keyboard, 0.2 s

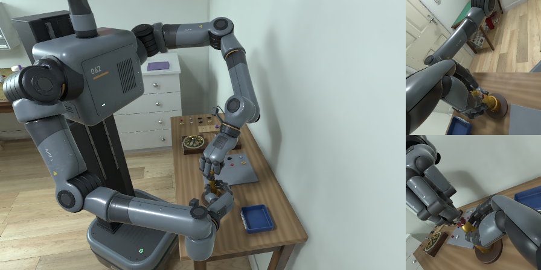R 34 602 527, -27 25 93, 96 0 28, 16, tips 16 29 124, 25 61 124, 6 61 124, -14 43 57. L 28 540 536, 0 100 0, 64 0 77, 18, tips 17 -30 124, 25 -65 124, 6 -64 125, -13 -41 58. Base. Camera 1441, 0 59 81, 100 0 0

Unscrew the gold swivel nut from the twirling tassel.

R> x15 L> z5 index -1 2 0 ring 0 1 3
